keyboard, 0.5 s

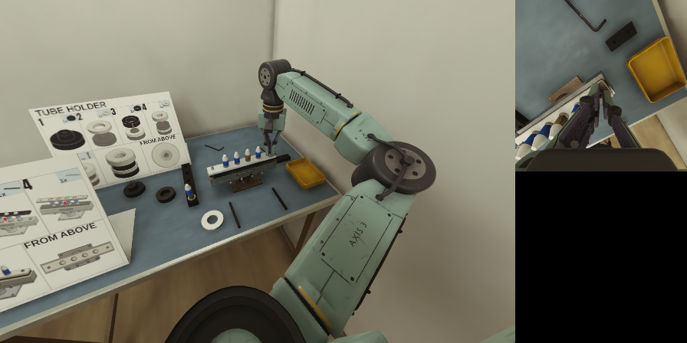R 47 370 518, 0 100 0, 98 0 -21, 4. Base. Head -16 43. Camera 493, 0 68 73, 100 0 0

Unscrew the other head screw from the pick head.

> a1 w2 q64 x4
